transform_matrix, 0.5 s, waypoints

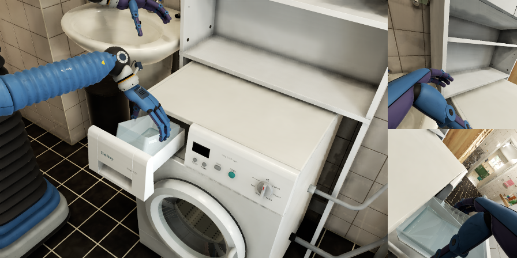R 752 245 123, 3 -1 -100, 100 3 3, 116, tips 15 -24 140, 23 110 142, 6 110 142, -11 110 137. L 562 512 329, 78 -1 -63, -11 -99 -13, 116, tips 15 27 139, 23 -111 142, 6 -111 142, -11 -111 137. Camera 1349 -429 844, -42 66 -63, 82 56 5
right matrix: -0.025 0.999 0.027 0.752 1.000 0.026 -0.012 0.245 -0.012 0.027 -1.000 0.123; gripper: 0.116; thumb: 0.015 -0.024 0.140; index: 0.023 0.110 0.142; middle: 0.006 0.110 0.142; ring: -0.011 0.110 0.137
left matrix: 0.619 -0.112 0.778 0.562 -0.170 -0.985 -0.006 0.512 0.767 -0.128 -0.629 0.329; gripper: 0.116; thumb: 0.015 0.027 0.139; index: 0.023 -0.111 0.142; middle: 0.006 -0.111 0.142; ring: -0.011 -0.111 0.137

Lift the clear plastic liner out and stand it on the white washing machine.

right matrix: -0.016 1.000 0.026 0.750 0.984 0.020 -0.177 0.252 -0.177 0.022 -0.984 0.134; gripper: 0.104; thumb: 0.015 0.012 0.147; index: 0.021 0.084 0.144; middle: 0.006 0.097 0.142; ring: -0.010 0.103 0.138
left matrix: 0.619 -0.111 0.777 0.562 -0.169 -0.986 -0.006 0.511 0.767 -0.128 -0.629 0.329
